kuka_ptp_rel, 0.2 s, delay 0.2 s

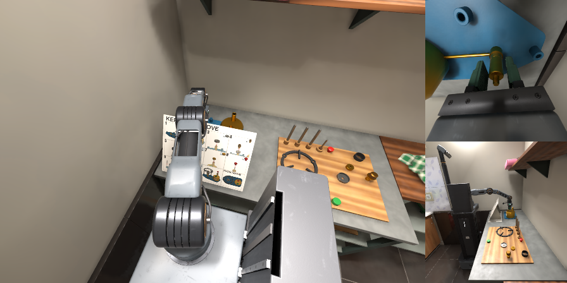R joints 75 80 39 0 61 -169, 222 -604 77, 0 0 -100, 100 7 0, 36. Torso joints 594. Base. Head -75 52. Camera -41 94 835, 16 -59 -79, -97 -26 0

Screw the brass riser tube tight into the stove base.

GRIP(32.5)
